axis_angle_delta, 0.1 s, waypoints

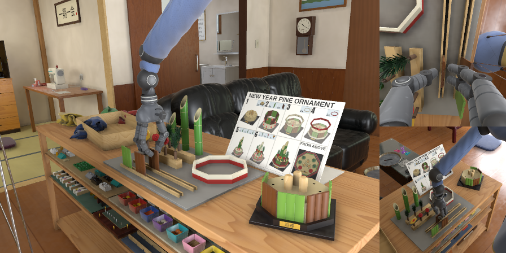R 644 -41 97, 0 0 -100, -100 5 0, 20, tips 0 -22 177, 15 20 178, -15 20 178. Camera -20 -967 476, 66 71 -25, 73 -69 -4

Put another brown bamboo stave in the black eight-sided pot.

position: 0.0 0.0 0.1; rotation: -0.93 0.22 -0.29 0.2; gripper: 1.4; thumb: 0.0 0.6 0.0; index: 0.0 -0.5 0.0; middle: 0.0 -0.5 0.0
